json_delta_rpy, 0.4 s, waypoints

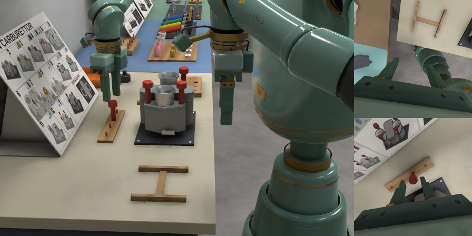R 505 -174 85, 0 0 -100, -61 -79 0, 38. L 325 246 193, 0 0 -100, -28 -96 0, 72. Base. Camera 590 1008 529, -20 -89 -40, -98 22 -1

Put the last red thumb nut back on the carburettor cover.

{"right": {"position": {"x": 0.3, "y": -0.4, "z": -23.2}, "rotation": {"roll": 0.2, "pitch": -0.1, "yaw": 1.3}}, "left": {"position": {"x": -0.1, "y": -0.6, "z": 0.2}, "rotation": {"roll": -0.1, "pitch": 0.2, "yaw": -0.2}}, "base": {"forward": 0.3, "left": 0.3, "turn_left": 0.0}}
